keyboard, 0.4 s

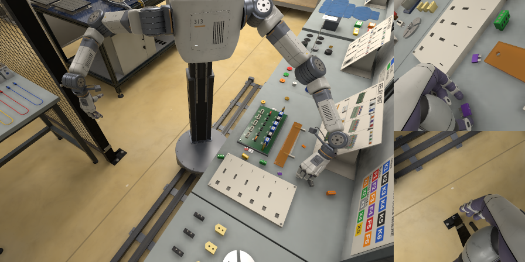R -540 808 843, 13 71 69, -12 71 -70, 96, tips 15 -12 123, 21 106 124, 4 106 125, -13 107 122, -28 104 102. L 466 895 467, 0 100 0, 83 0 56, 19, tips 15 -22 125, 15 -68 125, 7 -44 74, -10 -40 66, -21 -39 60. Base. Camera 910, -1 78 63, 100 2 0

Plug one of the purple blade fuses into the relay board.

L> r11 x1 thumb 0 -3 0
